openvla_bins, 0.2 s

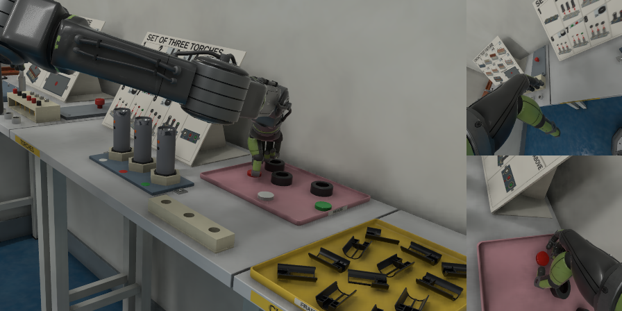R 49 39 1237, -7 95 31, 5 -31 95, 27, tips 16 18 107, 16 76 108, 6 44 74, -9 40 66, -21 39 60. L -565 -212 1316, -6 95 30, -46 24 -85, 96, tips 15 12 123, 21 -106 124, 4 -106 125, -13 -107 122, -28 -104 102. Base. Camera 422, 7 -95 -31

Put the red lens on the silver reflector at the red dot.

128 132 129 128 128 128 51 129 132 128 129 124 128 128 128 128 128 128 128 128 128 128 128 128 128 128 128 128 255 128 128 128 128 128 128 128 128 128 128 128 128 128 128 128 128 128 128
